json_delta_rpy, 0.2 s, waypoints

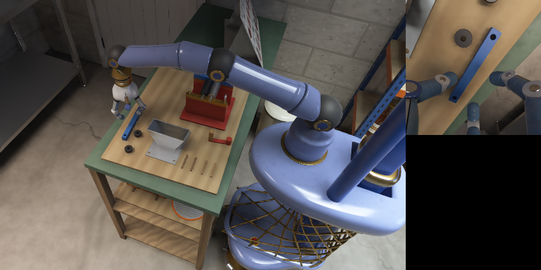R 699 75 89, 0 0 -100, 99 10 0, 49, tips 0 -32 146, 28 16 147, -28 16 146. Base. Camera 217 706 938, 17 -59 -79, -93 -35 6

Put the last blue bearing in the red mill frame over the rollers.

{"arm": {"position": {"x": 0.0, "y": 0.0, "z": -52.0}, "rotation": {"roll": -0.4, "pitch": -0.2, "yaw": -0.3}, "index": {"index_x": -0.1, "index_y": 0.0, "index_z": 0.1}, "middle": {"middle_x": -0.2, "middle_y": 0.4, "middle_z": 0.1}}, "base": {"forward": 0.0, "left": 0.5, "turn_left": 0.0}}
